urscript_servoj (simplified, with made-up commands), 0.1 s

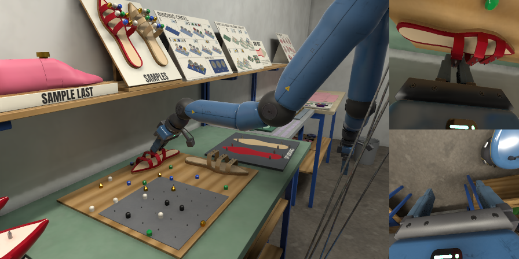R joints 86 0 70 0 -70 -86, 101 -539 680, 0 0 -100, 0 100 0, 94. L joints -7 25 64 -4 -49 7, 725 146 884, 64 -3 -76, 4 100 0, 18. Torso joints 745. Base. Camera 82 894 1243, 51 -81 -28, -85 -53 0
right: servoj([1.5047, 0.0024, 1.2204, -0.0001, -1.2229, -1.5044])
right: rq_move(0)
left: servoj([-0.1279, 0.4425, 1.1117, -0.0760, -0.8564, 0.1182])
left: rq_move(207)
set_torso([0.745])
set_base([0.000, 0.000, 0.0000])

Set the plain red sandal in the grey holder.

left: servoj([-0.1288, 0.4413, 1.1133, -0.0762, -0.8575, 0.1187])
left: rq_move(255)
set_base([0.000, 0.000, -0.0002])
